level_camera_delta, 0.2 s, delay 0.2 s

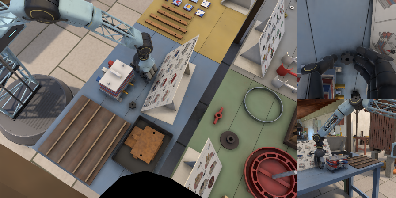R 4 1200 707, 0 100 0, 86 0 -51, 52, tips 0 -39 176, 30 37 178, 0 36 178, -30 36 178. Base. Camera 1222, 3 91 41, 100 -3 0

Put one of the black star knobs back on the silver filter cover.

R500500501500500500476t500513500i500487500m500487500r500487500 B500500500
